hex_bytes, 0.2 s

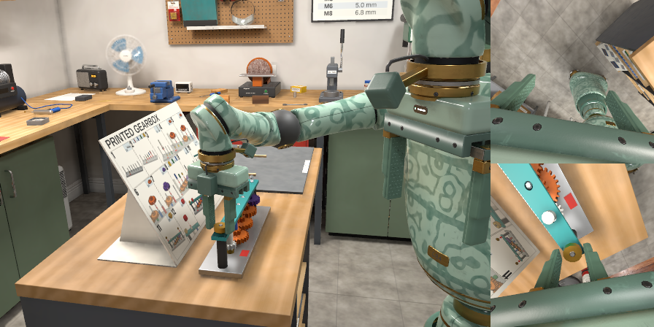R -59 382 785, 0 100 0, 85 0 -52, 35. L 190 195 430, 0 100 0, -34 0 94, 110. Base. Camera 490, -1 31 95, 100 3 0

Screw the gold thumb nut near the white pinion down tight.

7FD7FD8037FD7FF42AAE8800800800800800800000800800800
